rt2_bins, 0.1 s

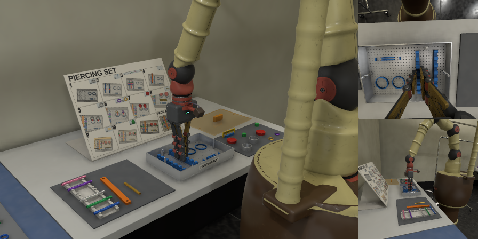R 493 80 32, -3 -2 -100, -15 99 -1, 9. Base. Camera -428 726 605, 77 -52 -37, -56 -83 2

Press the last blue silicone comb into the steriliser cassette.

0 128 127 127 129 126 128 255 128 128 128
